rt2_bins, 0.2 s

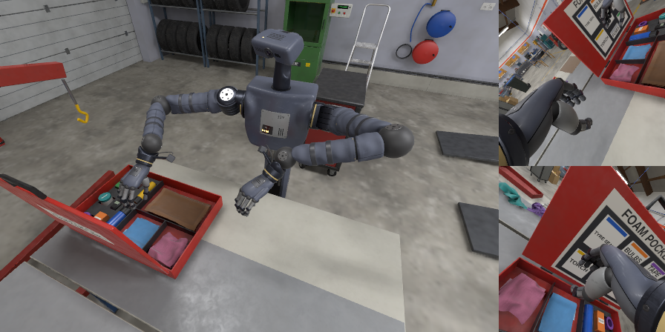R 578 -390 296, 27 -2 -96, 96 -6 27, 48, tips 15 17 124, 21 78 125, 4 82 125, -13 81 122, -27 83 109. L 480 4 318, 14 -11 -98, -77 62 -18, 39, tips 15 -20 124, 21 -74 125, 4 -74 126, -13 -74 122, -27 -77 109. Base. Camera 972 177 982, -70 -24 -67, -33 95 1

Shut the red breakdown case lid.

0 132 115 160 128 116 128 134 128 133 128 128 125 128 128 129 128 128 127 128 128 127 128 128 128 128 128 128 128 150 128 128 128 128 128 128 128 128 128 128 128 128 128 128 128 128 128 128
